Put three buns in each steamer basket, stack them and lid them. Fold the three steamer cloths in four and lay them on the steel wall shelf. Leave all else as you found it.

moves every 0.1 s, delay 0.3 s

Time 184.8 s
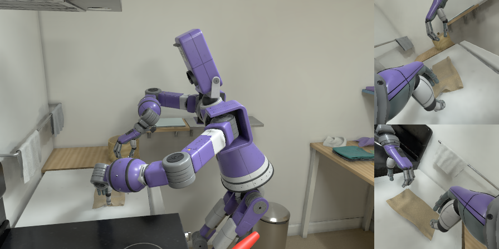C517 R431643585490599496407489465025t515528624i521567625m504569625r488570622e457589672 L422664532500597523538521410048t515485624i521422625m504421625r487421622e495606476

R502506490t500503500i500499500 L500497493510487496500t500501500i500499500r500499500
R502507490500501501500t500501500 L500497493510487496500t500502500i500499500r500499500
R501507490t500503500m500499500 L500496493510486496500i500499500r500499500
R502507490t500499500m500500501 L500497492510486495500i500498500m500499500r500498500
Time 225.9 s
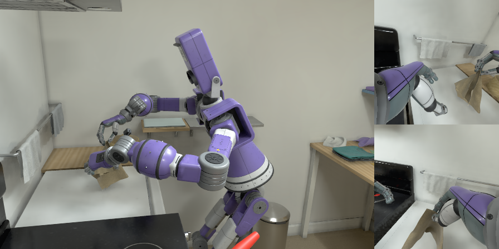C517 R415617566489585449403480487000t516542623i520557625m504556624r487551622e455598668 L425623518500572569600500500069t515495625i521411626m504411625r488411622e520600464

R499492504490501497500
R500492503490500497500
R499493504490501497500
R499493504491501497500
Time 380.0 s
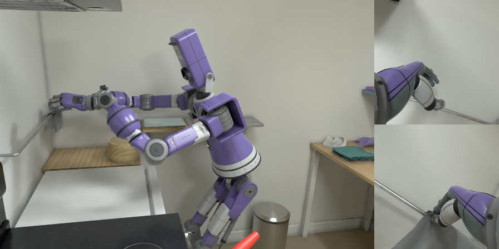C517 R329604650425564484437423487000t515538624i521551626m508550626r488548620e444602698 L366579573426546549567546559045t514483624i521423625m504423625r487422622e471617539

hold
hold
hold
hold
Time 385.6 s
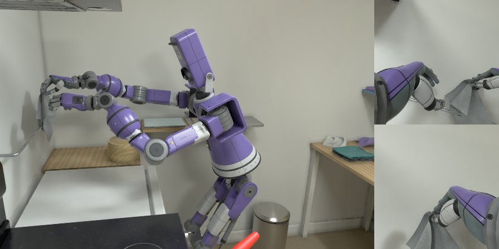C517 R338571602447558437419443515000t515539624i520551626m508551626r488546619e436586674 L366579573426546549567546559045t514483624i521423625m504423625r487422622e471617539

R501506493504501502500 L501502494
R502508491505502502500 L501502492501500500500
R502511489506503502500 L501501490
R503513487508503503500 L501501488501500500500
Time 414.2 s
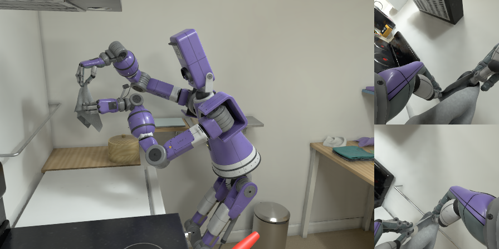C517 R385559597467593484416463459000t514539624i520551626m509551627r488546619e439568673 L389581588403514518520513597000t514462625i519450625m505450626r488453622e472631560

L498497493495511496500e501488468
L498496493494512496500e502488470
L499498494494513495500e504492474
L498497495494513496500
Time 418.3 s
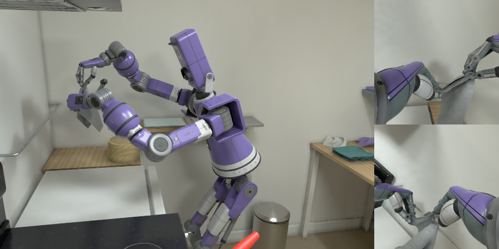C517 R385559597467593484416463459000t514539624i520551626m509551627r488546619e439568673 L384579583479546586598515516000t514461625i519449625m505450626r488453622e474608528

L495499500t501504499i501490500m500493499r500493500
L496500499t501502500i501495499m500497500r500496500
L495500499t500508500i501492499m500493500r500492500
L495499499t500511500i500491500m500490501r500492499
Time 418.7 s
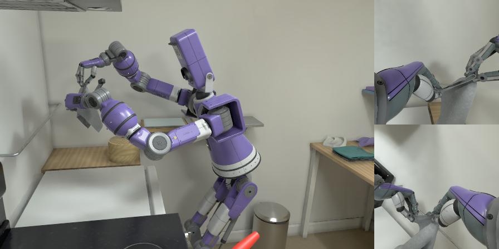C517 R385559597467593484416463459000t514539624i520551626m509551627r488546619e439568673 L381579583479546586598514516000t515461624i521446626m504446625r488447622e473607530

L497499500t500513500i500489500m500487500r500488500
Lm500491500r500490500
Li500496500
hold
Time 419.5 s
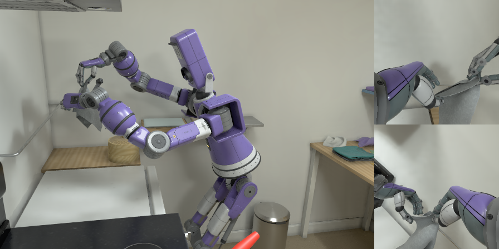C517 R385559597467593484416463459000t514539624i520551626m509551627r488546619e439568673 L380579583479546586598515516032t515477624i521430625m504430625r488429621e472606531

hold
hold
hold
hold
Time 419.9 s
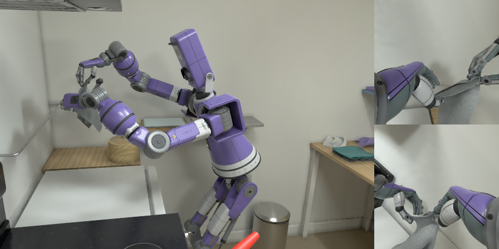C517 R385559597467593484416463459000t514539624i520551626m509551627r488546619e439568673 L380579583479546586598515516032t515477624i521430625m504430625r488429621e472606531

hold
hold
hold
hold
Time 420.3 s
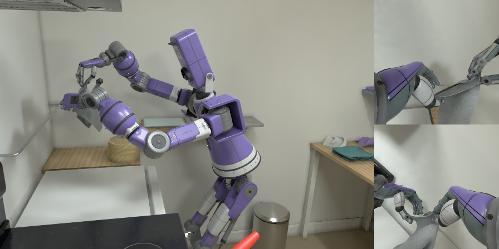C517 R385559597467593484416463459000t514539624i520551626m509551627r488546619e439568673 L380579583479546586598515516032t515477624i521430625m504430625r488429621e472606531

hold
L499501502503500500500
L498503503506501501500
L498504504507501501500
L499503504507501501500
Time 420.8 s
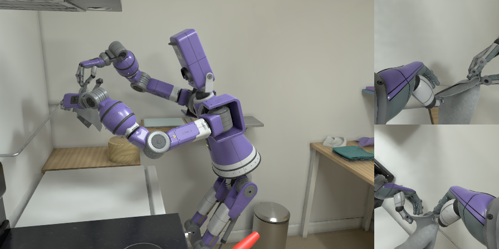C517 R385559597467593484416463459000t514539624i520551626m509551627r488546619e439568673 L379579583479546586598515516032t515477624i521430625m504430625r488429621e472606531

L499503504506501501500
L499503504506501501500
L498504505507501500500
L498503505506501500500
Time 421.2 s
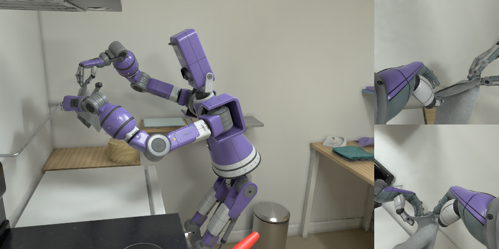C517 R385559597467593484416463459000t514539624i520551626m509551627r488546619e439568673 L379580584480537591598515516032t515477624i521430625m504430625r488429621e472610532

L499502503504500501500
hold
hold
hold
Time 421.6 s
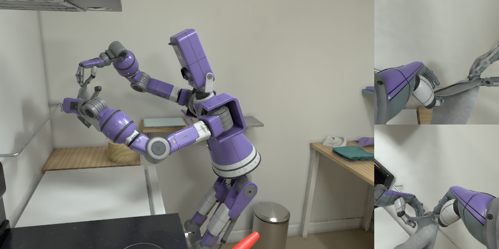C517 R385559597467593484416463459000t514539624i520551626m509551627r488546619e439568673 L378581586481529594598514516032t515477624i521430625m504430625r488429621e472614534

L499501502503501500500
L499502503505501500500
L499503505506501500500
L499503506507501501500
L499503506507501501500
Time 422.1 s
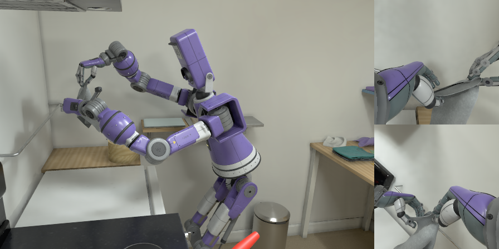C517 R385559597467593484416463459000t514539624i520551626m509551627r488546619e439568673 L378580587480527594598515516032t515477624i521430625m504430625r488429621e473614535

L499503505507501501500
L499502504506501501500
L499503504506501501500
hold
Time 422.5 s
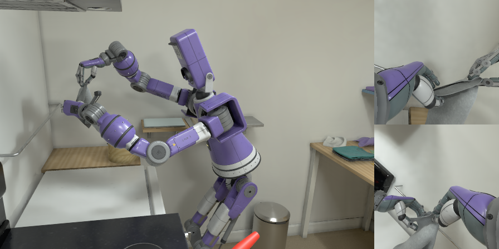C517 R385559597467593484416463459000t514539624i520551626m509551627r488546619e439568673 L378581589482518597598514516032t515477624i521430625m504430625r488429621e473618537

L500500501502500500500
hold
hold
hold
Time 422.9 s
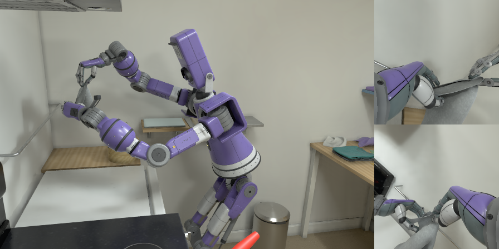C517 R385559597467593484416463459000t514539624i520551626m509551627r488546619e439568673 L377582590483510598598515516032t515477624i521430625m504430625r488429621e473621540

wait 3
R501500500500499501500 L501500500499500501500
L502500500498500502500t500499500r500501500
R502500501500497500500 L502499499496500502500r500501500
R503500501500496500500 L503499498495500503500
R504500501500495500500 L504497498494500504500t500495499i500502500m500501500r500505500
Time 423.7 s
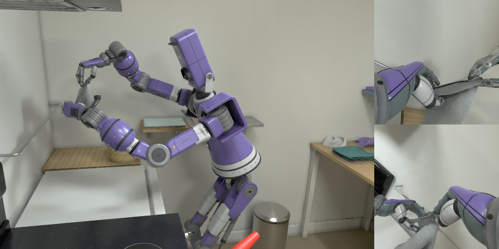C517 R385559597467593484417463459000t514539624i520551626m509551627r488546619e439568673 L377582591483510598598515516032t515477624i521430625m504430625r488429621e473621540

R504500501500494500500 L505498498493500505500t500499500i500501500r500501500
R505499502500493499500 L505497497492499505500t500497500i500501500r500504500e502495491
R504500502500493500500 L505498497492499505500t500501500m500501500r500498500e503496490
R504500501500494500500 L506497497493500506500t500497500i500502500r500503500
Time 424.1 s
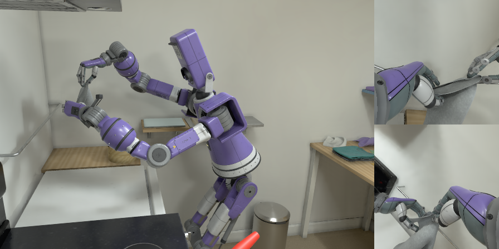C517 R386559597467593482419462455000t514539624i520551626m509551627r488546619e439569674 L379582590482516597597520515030t515475624i521430625m504430625r488431621e473621538

R504500501500494500500 L506498497493500506500t500501500i500499500m500499500r500499500
R504499501500493500500 L505498498493500505500t500496500i500502500m500501500r500503500
R504500502500493500500 L506498498492500504500t500501500i500499500m500499500r500498500
R505500502500493499500 L506499498494500503500i500501500m500502500
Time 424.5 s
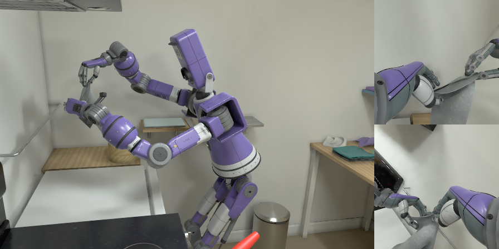C517 R388559598469593479424463448000t514539624i520551626m509551627r488546619e439570677 L381581589480525595595528513027t515473624i521431625m504431625r488433621e474619535

R505500501500492499500 L507499498496500501500
R505501501500491500500 L507500499497501499500
R506501502499491500500 L508499499498501497500t500501500i500499500m500499500r500501500
R506500502499491500500 L508499500498501496500t500496500i500502500m500501500r500505500
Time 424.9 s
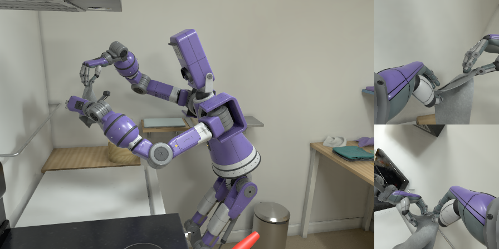C517 R390559598471593476429463440000t514539624i520551626m509551627r488546619e439572678 L383580588478533592593535510026t515473624i521432625m504431625r488433621e475618532

R506500501500491500500 L508499500498501497500t500499500i500501500r500501500
R506500501500491500500 L508499500498501497500t500497500i500502500r500504500
R506500501500491500500 L507500499498501497500t500501500r500498500
R505500502500491500500 L507500500498501497500
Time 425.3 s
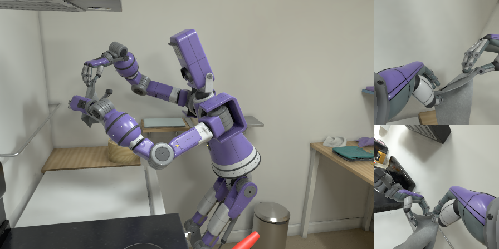C517 R393559599475593472438462431000t514539624i520551626m509551627r488546619e439574681 L387580588480537591595532508024t515472624i521433625m504432625r487435622e476617530

R505499501500490500500 L507500500498501497500t500501500r500499500
R505500501500490500500 L508500500498501497500r500499500
R505500501500491500500 L508500500498501497500r500501500
R506500502500491500500 L508500500498501496500t500496500i500502500m500501500r500505500
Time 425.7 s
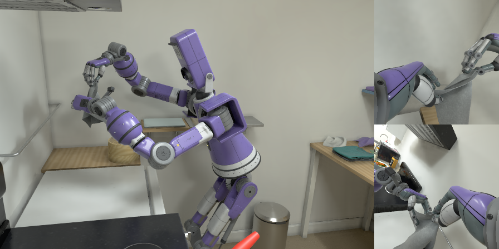C517 R395559599478593469446462424000t514539624i520551626m509551627r488546619e439575681 L390581588483540590596528506023t515472624i521434625m504433625r487434622e477616528

R506500502500491500500 L508499500498501496500t500501500i500499500m500499500r500501500
R506500502500491499500e501499502 L508499501499502497500t500501500i499500500m500501500r500498500
R506500501501491499500 L508500502500503497500t500501500r500497500
R506500501501491500500 L508501502500504496500
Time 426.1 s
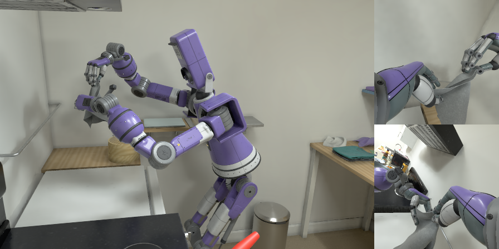C517 R397559600482592466457462418000t514539624i520551626m509551627r488546619e439577681 L393581588486543589597524504023t515472624i521434625m504434625r487435622e478615527

R506502501500491500500 L508502502500504495500
R507500501500490500500 L507500502500504496500i501500500
R507499502500490500500 L507500502501504496500r500501500
R507500502500491500500 L508500501501504496500
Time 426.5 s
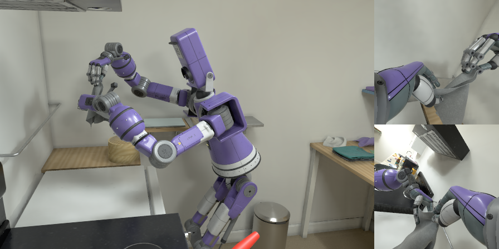C517 R400559600487593465468463413000t514539624i520551626m509551627r488546619e439577682 L396581589491544589598519500023t515472624i520434625m504434625r487434622e478614526

R507500501500491500500 L508500501501504496500
R507500501500491500500 L508501502500504496500
R506500501500491500500 L507501502500504496500
R505500501500492500500 L506501502500503496500t500496500i500502500m500501500r500504500
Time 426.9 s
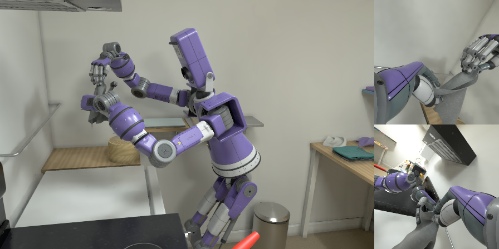C517 R403559601492593463480462410000t514539624i520550626m509551627r488546619e438578681 L400581589499544590599513495022t515472624i521434625m504435625r487435622e478613526

R505500501500493500500 L505501501501503497500t500500501i500501500r500499500
R504500501500495500500 L505501501500502498500t500497500i500502500r500504500
R503500500501497499500 L504501501500502498500t500502500i500499500r500498500
Lt500501500
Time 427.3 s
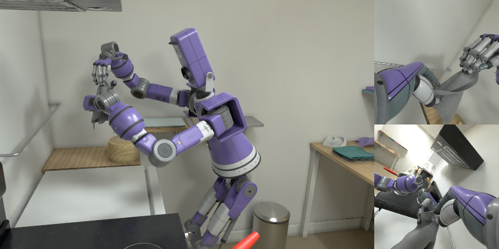C517 R406559601496593462492462408000t514539624i520550626m509551627r488546619e438578679 L403581590506543590599508490021t515471624i521435625m504435625r487436622e478613526

R501500500500499500500 Li500499500
hold
hold
hold
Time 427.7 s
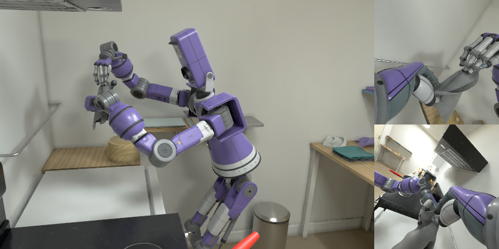C517 R407559602499593463496463407000t514539624i520550626m509551627r488546619e438578678 L405581591509542590599505487020t515471624i521435625m504435625r487436622e478613526

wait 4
R499500500500501500500 L500499497t500501500m500499500r500499500
L500499493t500502500i500498500m500497500r500498500
R498500501500502500500 L500499488r500498500
R497500501500503500500 L501499483t500502500i500498500r500498500
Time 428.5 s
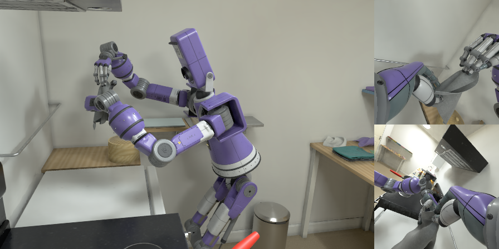C517 R407559602499593463497463407000t514539624i520550626m509551627r488546619e438578678 L405581591509542590599505487021t515471625i521435625m504435625r487435622e478613526

R497500501500504500500 L501499479t500503500i500497500m500498500r500497500
R497499500500504500500 L501499477m500498500
R495499500500504500500 L501500475t500504500i500496500m500496500r500496500
R492499500500505500500 L501501475t500502500i500498500m500498500r500498500
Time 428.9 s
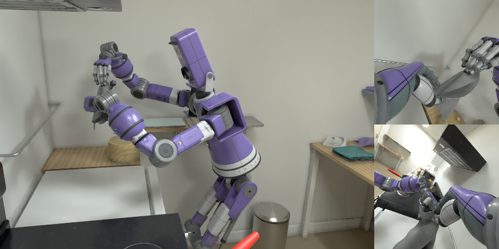C517 R406559602498593463494463407000t514539624i520550626m509551627r488546619e438578679 L405581586509542590599505488025t515473625i521433625m504433625r487433622e479612524

R491500500500508500500 L501504479500498500500t500504500i500496500m500496500r500496500
R491500500500510500500 L502505483500495500500t500502500i500498500m500498500r500498500
R492499500500511501500 L503506486500493500500t500505500i500495500m500495500r500495500
R492499499500511501500 L503506487500493500500t500502500i500499500m500498500r500498500
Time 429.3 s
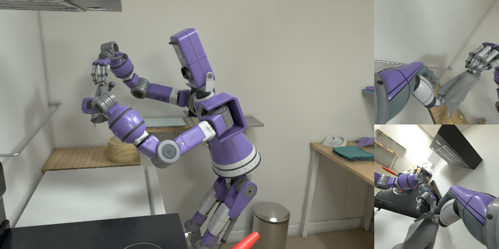C517 R404559602496593463488463408000t514539624i520550626m509551627r488546619e438578679 L406581576509542590599505487033t515477625i521429625m504429625r487429622e482612521

R491499498500512500500 L502508489500493500500t501506500i500495500m500495500r500495500
R490499497500512500500 L501509489500494500500t501502500i500499500m500498500r500498500
R490498497500512500500 L502509489500494500500t500506500i500494500m500495500r500495500
R490498497500512500500 L503509489500493500500t500502500i500498500m500498500r500498500
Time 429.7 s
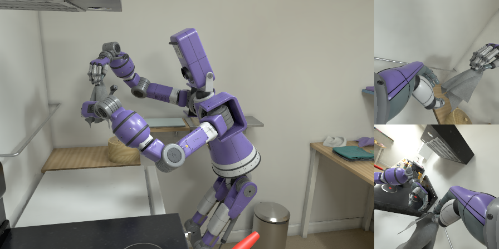C517 R400558602490593464475462411000t514539624i520550626m509551627r488546619e438577681 L407583570502542591600505496041t514481625i521425625m504425625r487425622e487614517

R489499497500512500500 L504510492500493500500t500506500i500494500m500494500r500494500
R489499497500512501500 L503511494500493500500t500502500i500499500m500498500r500498500
R489498497500511501500 L503511496501493501500t500506500i500495500m500495500r500495500
R491498497500511500500e501492499 L503510497502492502500t500502500i500498500m500498500r500498500e516510491
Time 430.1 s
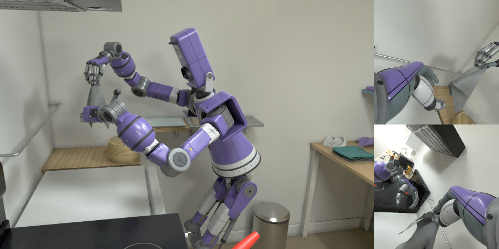C517 R396558601484593466459463417000t514539624i520550626m509551627r488546619e439576681 L407587565493542590600505506050t515485625i521421625m504421625r487420622e492617514

R493498497500510500500 L503510498503491503500t500505500i499495500m500495500r500495500
R493499498500510501500 L503509499504490504500t500502500i499498500m500498500r500498500
R494498497500509501500 L503508500505490504500t500505500i500496500m500496500r500496500
R493499497500510500500 L503510501505490504500t500503500
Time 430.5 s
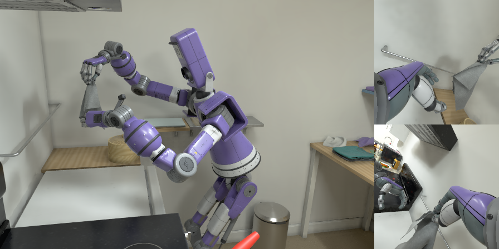C517 R391557599479593469446463424000t514539624i520550626m509551627r488546619e439573680 L408591563482541589598506516059t515490625i522416625m504416625r487416622e498621511

R494499497500510500500 L503510502505491504500t500504500i500496500m500496500r500496500
R494499496500510500500 L503510503505491504500i500497500
R494498496500509500500 L502509503505490504500t500504500i500496500m500496500r500496500
R493498496500509500500 L503509504505490505500i500497500
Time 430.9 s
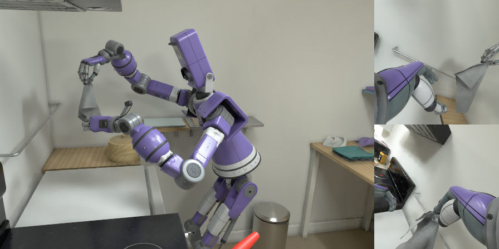C517 R388557598474593473437462433000t514539624i520551626m509551627r488546619e439571678 L409595563467534588594511531067t515494625i521413625m504412625r487412622e505627510

R494499496500510500500 L503509504505490505500t500504500i500497500m500497500r500497500
R494500496500510500500 L503509504505490504500t500503500i500497500m500497500r500497500
R494499496500510500500 L503509505505490504500t500503500i500497500m500497500r500497500
R494498496500509500500 L503508505505490504500t500503500i500497500m500497500r500497500
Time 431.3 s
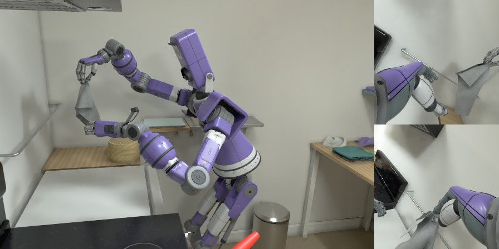C517 R386556597471593476428462442000t514539624i520551626m509551627r488546619e439569675 L410598564453526585588514545075t515498625i521408625m504408625r487408622e510635513

R495499496500509500500 L502509506505490504500t500503500i500497500m500497500r500497500
R494499496500510500500 L502508505505490504500t500503500i500497500m500497500r500497500
R494499496501510500500 L502508506504490504500i500497500m500497500r500497500
R495499496501510501500 L501508507504490504500t500503500i500497500m500497500r500497500
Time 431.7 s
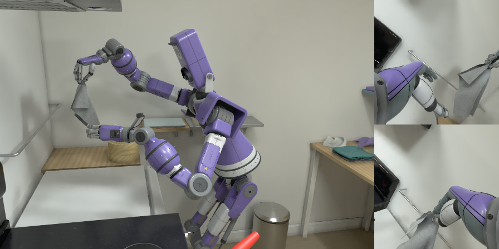C517 R383556595468593480420463452000t514539624i520551626m509551627r488546619e439567671 L410602566440517578580516558082t515502625i521405625m504405625r487404622e513646521

R495499496500510501500 L501508508504490504500
R494499496500511500500 L501508509505490503500i500499500m500498500r500498500
R494499495500512500500 L501508510504490503500
R495498494500512500500 L501508511504491502500t500501500i500499500m500498500r500498500e506512537
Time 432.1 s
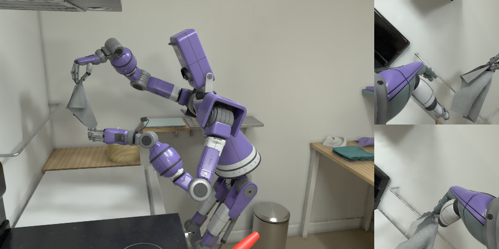C517 R381555593466593486415463464000t514539624i520551626m509551627r488546619e440564666 L411604568429508570570517569090t515506625i521400625m504401625r487400622e515656535

R496499495500512500500 L500507511504491502500e506508530
R496499495500512500500 L500506512504491503500t501502499i500498500m500498500r501498500e505507528
R496499495500512501500 L500507513504491503500e505506530
R496499495500512501500 L499507513504491502500t500503499i500498499m500498500r500498500e505505531
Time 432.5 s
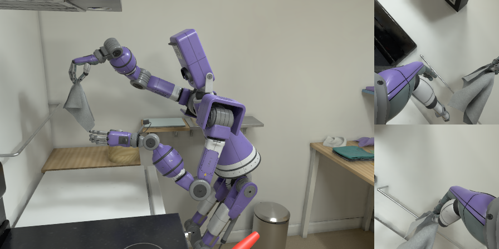C517 R378555591464593492409463480000t514539624i520551626m509551627r488546619e442560658 L410608572419501558558515580094t514508624i521398625m504399625r487398622e517664555

R497499495500512500500 L500505512503491502500i500499500e505502531
R497500495500512500500 L500505512503491502500e505501530
R497499495500511500500 L500506512504491502500i500497499m501499500r500499500e505500530
R497499495501510500500 L499505511504492502500e505500529
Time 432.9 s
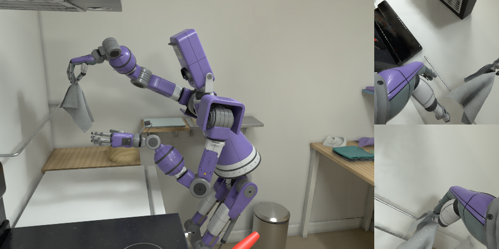C517 R377554590463593497407462494000t514539624i520551626m509551627r488546619e443558652 L410610576412495548547512587096t515509624i521398625m503397625r488396622e519666565

R497499497501508500500 L499504509503493502500t500501500m500498500e504499525
R498500497500507501500 L499504508502494502500t501500500m500499500e503498520
R498500498500506501500 L499504508502495501500t501501500i500499500m500499500r500499500e502498514
R499499498500505500500e508493488 L500503507501496501500e501499510
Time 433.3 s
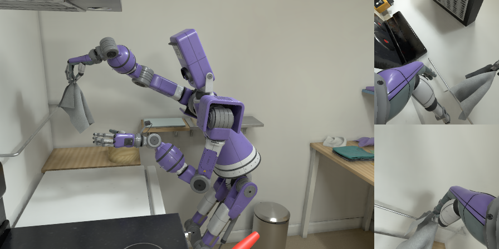C517 R376554588463593503407463509000t515539624i520551626m509551627r488546619e447556643 L410612580407490537536509593096t515511623i521396625m504396625r487394622e520666577

R498499498500504500500e508492490 L500502504501497501500t500501500e500499505
R499498498500503500500 L500501502501498501500e499500500
Le499500498
hold
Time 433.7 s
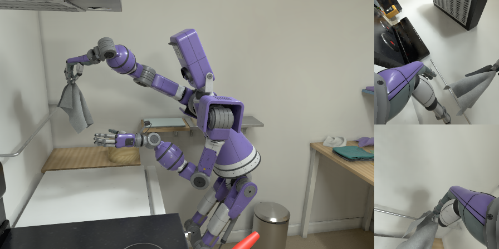C517 R375554587463593507409463517000t515539624i520551626m509551627r488546619e450554637 L409613583405488529528508596096t515512623i521395625m504394625r487393622e521666584

hold
hold
hold
hold
